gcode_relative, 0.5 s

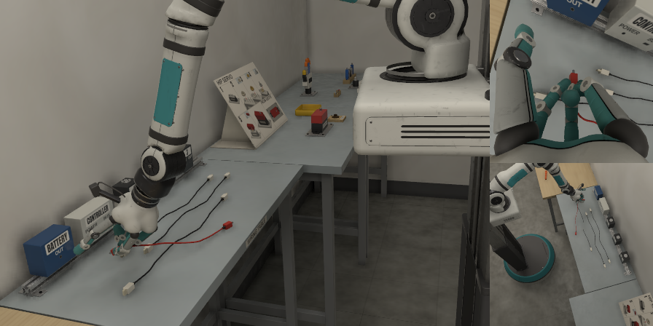R 687 57 75, 56 -6 -82, -55 -77 -32, 70, tips 0 -91 147, -13 4 123, 10 13 148, 12 -17 93, -6 -5 146. Base. Camera 111 969 610, 27 -90 -33, -96 -26 -7

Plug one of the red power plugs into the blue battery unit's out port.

G91 G1 X44.8 Y19.4 Z-6.3 A11.5 B-13.1 C-11.4 S55.2
